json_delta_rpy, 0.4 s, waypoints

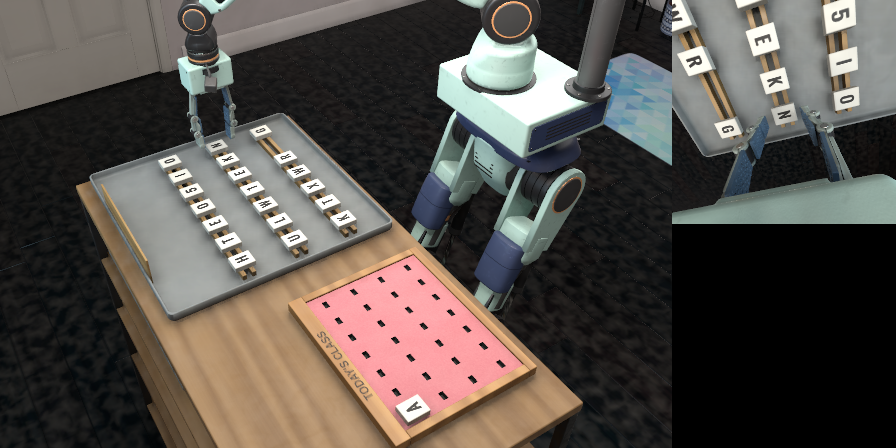R 523 -336 62, 0 0 -100, 100 0 0, 58. Base. Camera 976 943 957, -38 -65 -66, -85 52 -1

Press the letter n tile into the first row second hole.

{"arm": {"position": {"x": 1.0, "y": -0.7, "z": -16.0}}, "base": {"forward": -0.2, "left": 0.0, "turn_left": 0.0}}
